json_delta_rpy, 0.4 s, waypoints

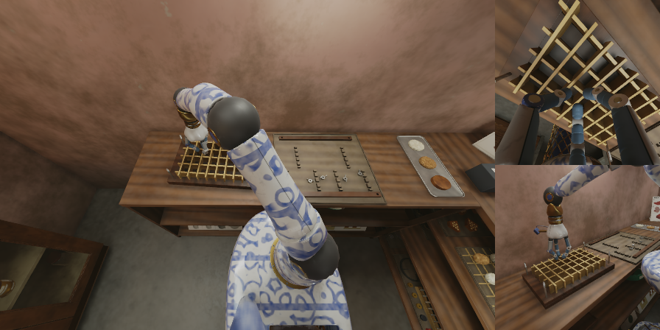R 487 354 119, -1 1 -100, 15 -99 -1, 20, tips 0 -19 147, 15 9 147, -15 9 147. Base. Head 0 57. Camera 10 151 728, 54 0 -84, 0 -100 0

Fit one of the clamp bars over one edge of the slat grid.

{"arm": {"position": {"x": -41.8, "y": -148.5, "z": 0.5}, "rotation": {"roll": -0.5, "pitch": 0.0, "yaw": 19.9}, "thumb": {"thumb_x": 0.0, "thumb_y": -0.2, "thumb_z": 0.2}, "index": {"index_x": 0.2, "index_y": 0.0, "index_z": 0.0}, "middle": {"middle_x": 0.0, "middle_y": 0.2, "middle_z": 0.1}}, "base": {"forward": 0.0, "left": 0.1, "turn_left": 0.0}, "head": {"pan": 0.1, "tilt": 0.0}}
